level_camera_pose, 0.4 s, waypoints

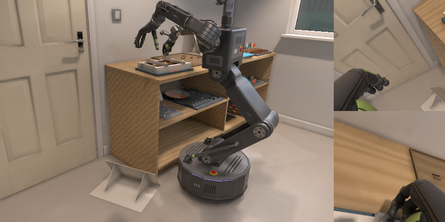R -1 349 2046, -10 99 -11, -38 7 92, 6, tips 18 31 107, 18 60 109, 7 45 65, -10 42 58, -22 41 52. L -93 197 1436, 0 100 0, 83 0 -55, 96, tips 15 12 123, 21 -106 124, 4 -106 125, -13 -107 122, -28 -104 102. Base. Camera 1254, 1 37 93, 100 -3 0
R500587761490599489462507592006t500500500i500500500m500500500r500500500l500500500 L477549609500600500583500445096t500500500i500500500m500500500r500500500l500500500 B500500500

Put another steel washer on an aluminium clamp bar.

R500590761490599489462507592000t500503498i500496498m500500501l501500501
